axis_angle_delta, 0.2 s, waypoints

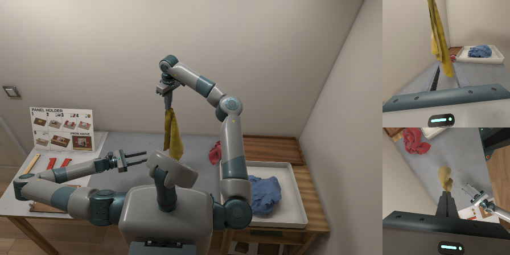R 647 73 502, 2 7 -100, -82 57 2, 2. L 542 207 214, 42 -90 -14, -90 -43 0, 44. Base. Camera -355 -85 1349, 71 2 -70, 5 -100 2

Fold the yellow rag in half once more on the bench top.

right position: -0.4 -1.1 -0.2; rotation: -0.96 0.29 0.00 6.3; gripper: 0.0
left position: 0.0 0.0 0.0
base: 0.0 0.0 0.0
